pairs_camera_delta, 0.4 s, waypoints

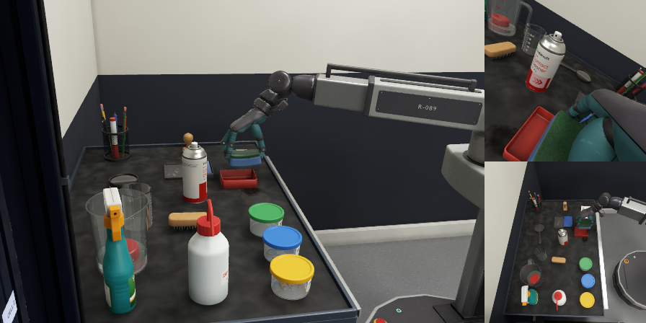R 4 -20 1313, 0 98 21, -99 3 -17, 82, tips 17 -1 122, 21 95 122, 4 96 123, -13 95 119, -28 94 102. Camera 565, 3 -92 -38

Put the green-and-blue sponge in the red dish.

position x=-17 y=+15 z=-30 rotation rx=+10.0 ry=-1.0 rz=+1.0 grip=-15 thumb thumb_x=+0 thumb_y=+4 thumb_z=+0 index index_x=+0 index_y=-2 index_z=+0 middle middle_x=+0 middle_y=-2 middle_z=+0 ring ring_x=+0 ring_y=+0 ring_z=+0 little little_x=+0 little_y=+0 little_z=+0
